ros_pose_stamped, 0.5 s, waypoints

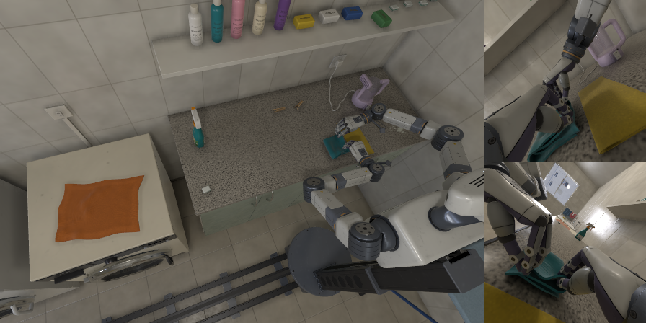R 587 -132 42, 1 44 -90, 2 90 44, 1, tips 16 37 126, 22 53 127, 4 51 126, -13 47 122, -28 48 110. L 505 -151 40, 56 -5 -83, -83 4 -56, 0, tips 16 -40 125, 23 -50 126, 9 -51 127, -13 -47 122, -28 -49 109. Base. Camera 123 729 1196, 37 -23 -90, -34 -94 10
right_pose: {position: {x: 0.5866, y: -0.1317, z: 0.0424}, orientation: {x: 0.008, y: 0.975, z: 0.223, w: 0.001}}
right_gripper: {position: 0.0007}
right_thumb: {thumb_x: 0.0159, thumb_y: 0.0366, thumb_z: 0.1259}
right_index: {index_x: 0.0221, index_y: 0.0533, index_z: 0.1265}
right_middle: {middle_x: 0.0042, middle_y: 0.0514, middle_z: 0.1257}
right_ring: {ring_x: -0.0125, ring_y: 0.0469, ring_z: 0.1217}
right_little: {little_x: -0.0281, little_y: 0.0485, little_z: 0.1097}
left_pose: {position: {x: 0.5052, y: -0.1514, z: 0.0397}, orientation: {x: -0.658, y: 0.694, z: -0.221, w: 0.192}}
left_gripper: {position: 0.0000}
left_thumb: {thumb_x: 0.0162, thumb_y: -0.0402, thumb_z: 0.1250}
left_index: {index_x: 0.0225, index_y: -0.0502, index_z: 0.1257}
left_middle: {middle_x: 0.0088, middle_y: -0.0506, middle_z: 0.1273}
left_ring: {ring_x: -0.0126, ring_y: -0.0472, ring_z: 0.1216}
left_little: {little_x: -0.0276, little_y: -0.0488, little_z: 0.1092}
base: {forward: 0.0000, left: 0.0000, turn_left: 0.000}

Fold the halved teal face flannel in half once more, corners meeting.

right_pose: {position: {x: 0.5872, y: -0.1339, z: 0.0363}, orientation: {x: 0.008, y: 0.975, z: 0.223, w: 0.001}}
right_gripper: {position: 0.0000}
right_thumb: {thumb_x: 0.0194, thumb_y: 0.0755, thumb_z: 0.1068}
right_index: {index_x: 0.0188, index_y: 0.0313, index_z: 0.1165}
right_middle: {middle_x: 0.0048, middle_y: 0.0418, middle_z: 0.1205}
right_ring: {ring_x: -0.0125, ring_y: 0.0471, ring_z: 0.1217}
right_little: {little_x: -0.0279, little_y: 0.0494, little_z: 0.1097}
left_pose: {position: {x: 0.5049, y: -0.1530, z: 0.0327}, orientation: {x: -0.659, y: 0.692, z: -0.220, w: 0.196}}
left_thumb: {thumb_x: 0.0197, thumb_y: -0.0755, thumb_z: 0.1076}
left_index: {index_x: 0.0184, index_y: -0.0307, index_z: 0.1164}
left_middle: {middle_x: 0.0053, middle_y: -0.0384, middle_z: 0.1204}
left_ring: {ring_x: -0.0125, ring_y: -0.0477, ring_z: 0.1212}
left_little: {little_x: -0.0275, little_y: -0.0495, little_z: 0.1091}
